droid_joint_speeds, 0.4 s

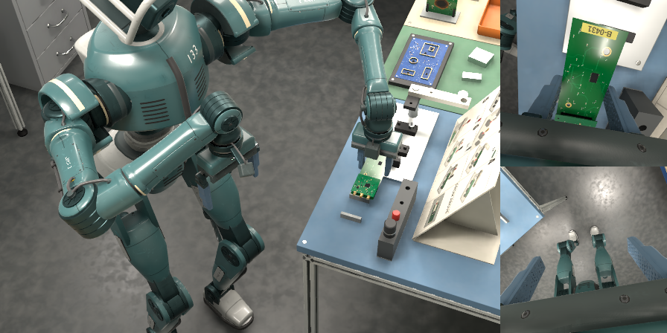R joints 101 27 -71 100 -76 112 -102, 408 -85 1193, 0 0 -100, 0 -100 0, 110. L joints 78 68 -94 105 -98 77 -27, 421 341 917, -1 0 -100, 91 42 -1, 55. Torso joints 452. Base. Camera 1255 -684 2427, -52 40 -75, 66 74 -6

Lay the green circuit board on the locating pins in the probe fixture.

[0.00, 0.00, 0.00, 0.00, 0.00, 0.00, 0.00, 0.00, -0.07, 0.47, 0.06, -0.16, 0.10, -0.08, -0.64, 0.59, 0.000, 0.000, 0.000, 0.000]
